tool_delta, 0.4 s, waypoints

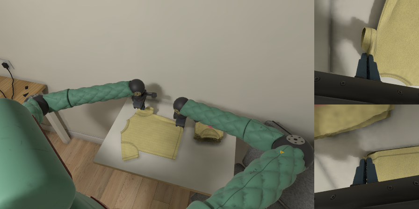R 104 976 754, 6 98 21, -28 22 -93, 4. L -124 938 859, 6 98 21, -28 22 -93, 3. Base. Camera 1017, -3 73 68, 100 4 0

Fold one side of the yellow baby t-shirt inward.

R500508495508499500500 L500529484509500500497 B500500500
